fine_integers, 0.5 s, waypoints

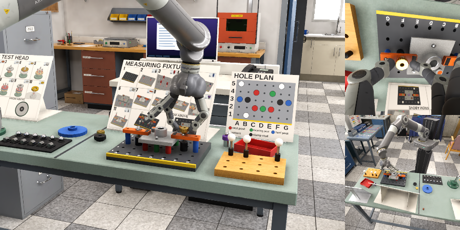R 722 -35 86, -5 7 -100, -56 83 8, 32, tips 0 -29 176, 30 119 162, 0 27 178, -30 125 157. Base. Camera -61 -912 440, 62 74 -26, 77 -64 1
72216,-3454,8590,9132,-29763,-1246,3243,0,-2917,17625,3034,11889,16203,0,2656,17766,-3034,12486,15674,0,0,0

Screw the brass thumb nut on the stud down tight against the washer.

72217,-3364,8453,9029,-29791,-1253,3204,0,-2907,17633,3034,12442,15646,0,2683,17771,-3034,12437,15687,-17,1,3
